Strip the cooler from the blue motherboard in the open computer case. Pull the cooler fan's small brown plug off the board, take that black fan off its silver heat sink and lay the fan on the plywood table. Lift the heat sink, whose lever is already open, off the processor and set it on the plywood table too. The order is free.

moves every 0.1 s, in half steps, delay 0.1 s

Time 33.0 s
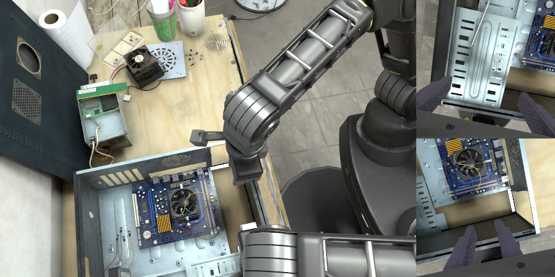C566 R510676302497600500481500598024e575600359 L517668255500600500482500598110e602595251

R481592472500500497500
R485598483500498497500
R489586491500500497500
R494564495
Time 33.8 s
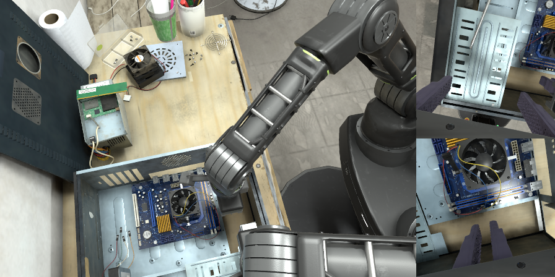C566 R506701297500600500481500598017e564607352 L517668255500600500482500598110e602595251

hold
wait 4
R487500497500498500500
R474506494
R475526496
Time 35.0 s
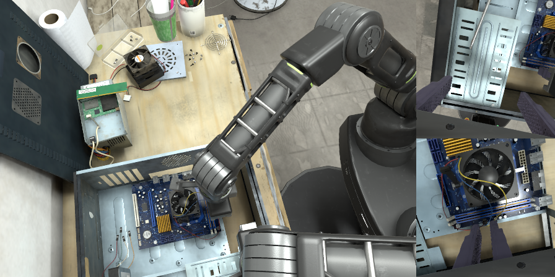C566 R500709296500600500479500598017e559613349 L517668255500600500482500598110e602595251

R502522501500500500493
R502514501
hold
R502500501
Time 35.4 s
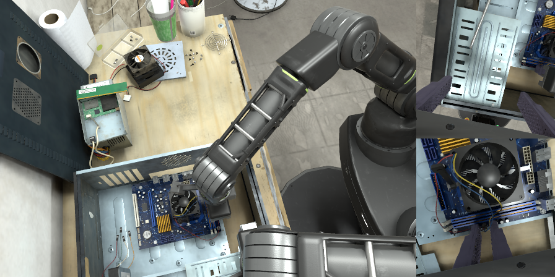C566 R500713296500600500479500598017e558614349 L517668255500600500482500598110e602595251

R502500501
R502502501
R503504500500500500489
hold
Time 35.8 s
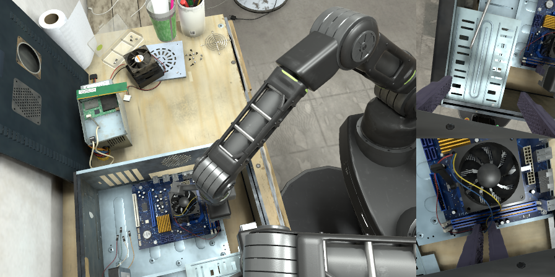C566 R500714295500600500479500598008e558614349 L517668255500600500482500598110e602595251

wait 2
R503500503
R503492503
R503484503
R503474497
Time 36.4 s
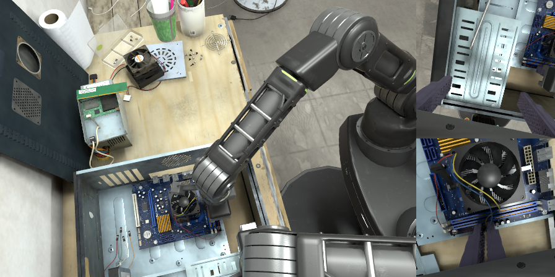C566 R500712296500600500479500598007e558613349 L517668255500600500482500598110e602595251

R505470491
R508464481
R508456471
R509450466
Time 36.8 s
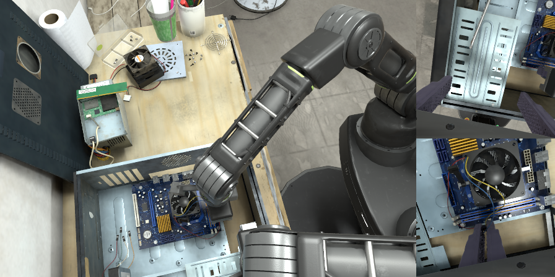C566 R501705292500600500479500598007e560612347 L517668255500600500482500598110e602595251

R511450468
R510458472
R506470479
R504484488
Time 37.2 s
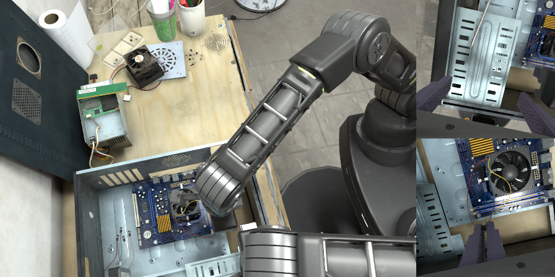C566 R502696285500600500479500598007e561611344 L517668255500600500482500598110e602595251

hold
hold
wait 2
R484494520498500506500
R463490537498500512500
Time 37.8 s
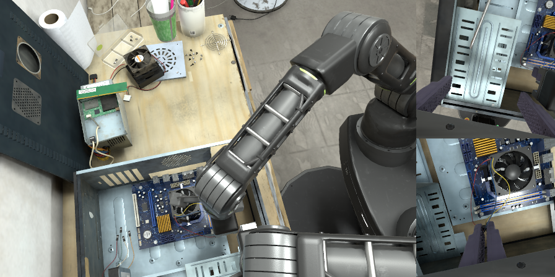C566 R502695285500600500479500598007e562611345 L517668255500600500482500598110e602595251

R444492547496502515500
R431498547495500516500
R433510539496500515500
R443520526498500512500
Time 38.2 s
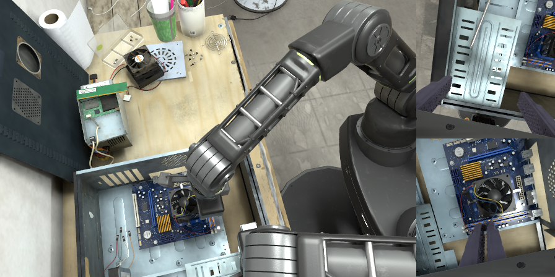C566 R489694295489599497479501598007e561611350 L517668255500600500482500598110e602595251

R466528514499500507500
R488526506
R499516502500500503500
hold
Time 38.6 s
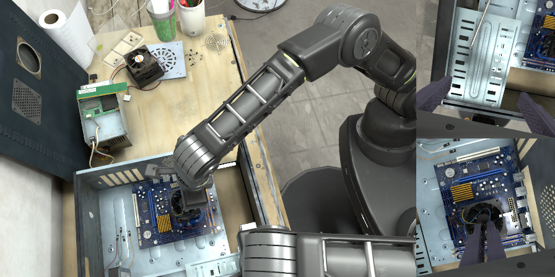C566 R482700298485599497479500598007e559613350 L517668255500600500482500598110e602595251

hold
hold
hold
hold
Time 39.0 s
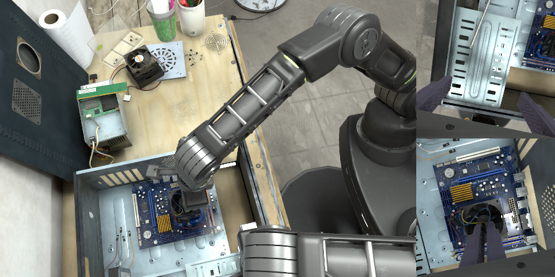C566 R482700298484599497479500598007e559613350 L517668255500600500482500598110e602595251

hold
hold
hold
hold
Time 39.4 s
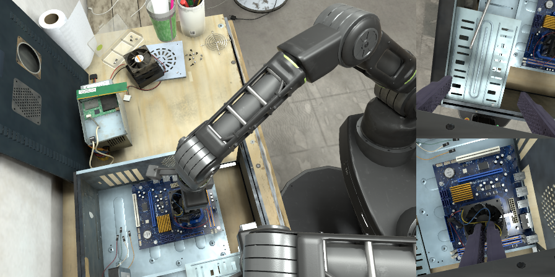C566 R482700298485599497479500598007e559613350 L517668255500600500482500598110e602595251

R502500501500500500515
R502500501500500500512
hold
hold
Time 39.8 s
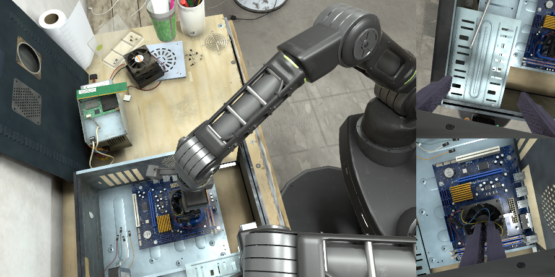C566 R482700298485599497479500598008e559613350 L517668255500600500482500598110e602595251

hold
hold
R504488501499500502507
R507470501498500506500
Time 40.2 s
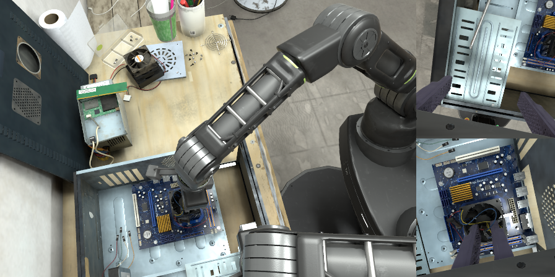C566 R482700298485599497479500598019e559612350 L517668255500600500482500598110e602595251

R510462500498500509540
R514470501500500510540
R514482501498500509540
R516494503498500509540
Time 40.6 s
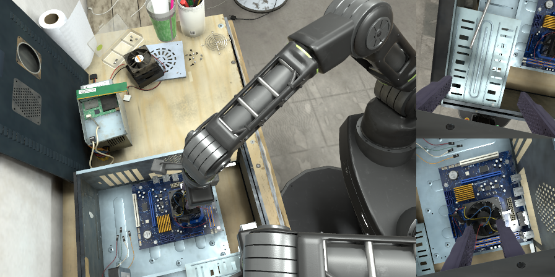C566 R484694298478598496479500598046e564607353 L517668255500600500482500598110e602595251

R513500503498500506538
hold
hold
hold
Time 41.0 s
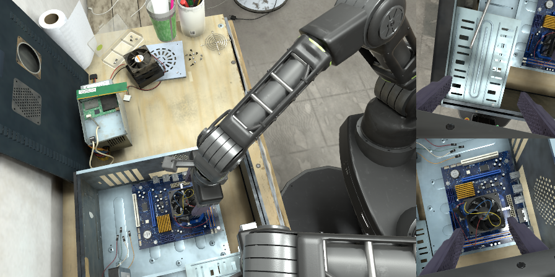C566 R486694298475597495479500598082e566605354 L517668255500600500482500598110e602595251

hold
hold
R500514500e490508502
R497530500
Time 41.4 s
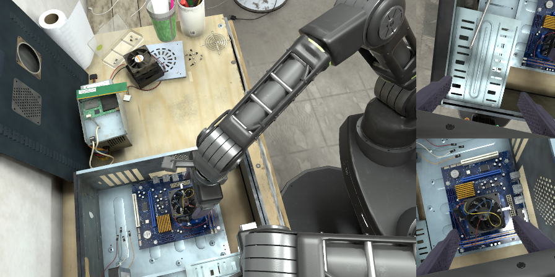C566 R486694298475597494479500598088e566606354 L517668255500600500482500598110e602595251

R494538501
R496536499
R498530499
R500520500500498503500
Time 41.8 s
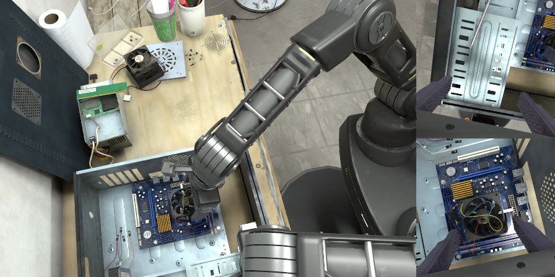C566 R485703298475597495479500598088e563609353 L517668255500600500482500598110e602595251

R500510500
R502502501500500500500
hold
R502498501500500500460
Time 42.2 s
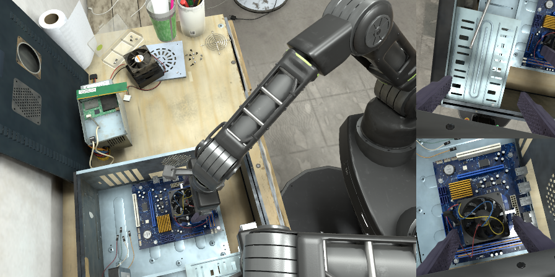C566 R484705298475597495479500598088e562609353 L517668255500600500482500598110e602595251

R503498500500500500460
R503498500500500500460
hold
R502498501500500500460
R502498501500500500460
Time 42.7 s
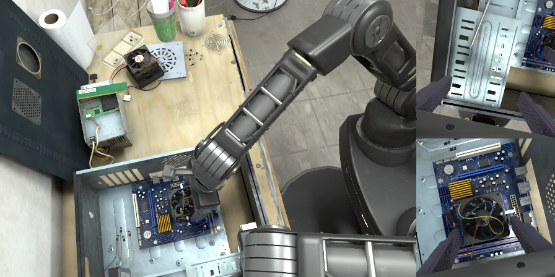C566 R485705298475597495479500598073e562609353 L517668255500600500482500598110e602595251

R502500501500500500460
R502500501500500500490
R502498501500500500490
R502496501500500500490
R502494501
R502488501
R502482501
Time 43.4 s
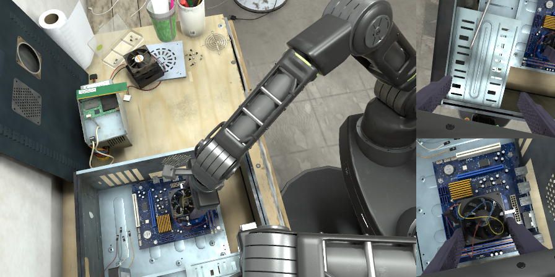C566 R484704298475597495478500598069e563609353 L517668255500600500482500598110e602595251

R510478500
R516474500
R527462499
R535450498
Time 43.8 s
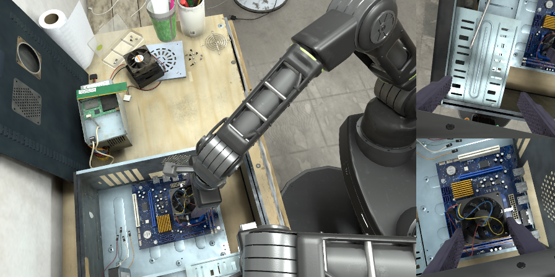C566 R487699298475597495479500598069e566606354 L517668255500600500482500598110e602595251

R531440499
R521438499
R513448500
R507464501
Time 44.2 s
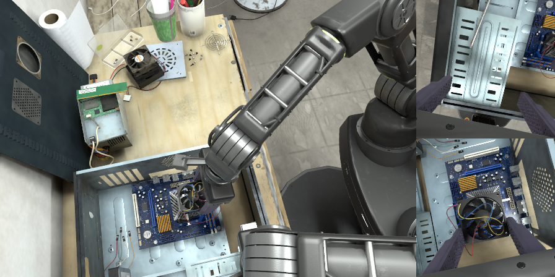C566 R492687298475597494478500598069e571602357 L517668255500600500482500598110e602595251

R502480501
R502492501
hold
hold
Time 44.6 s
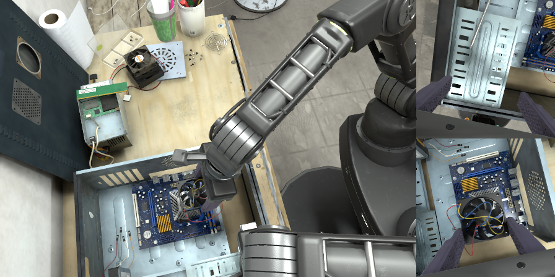C566 R492683298475597495478500598069e572601357 L517668255500600500482500598110e602595251

R502474501
R502446501
R502418504
R501402508
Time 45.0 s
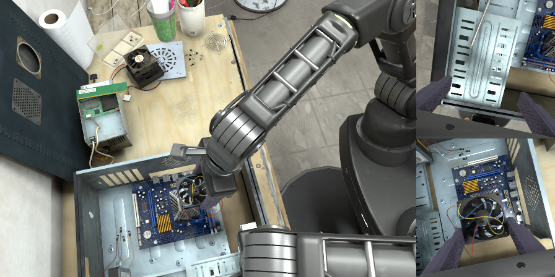C566 R492673298475597494478500598069e574600357 L517668255500600500482500598110e602595251

R498396519
R494404536
R486436566
R480468592
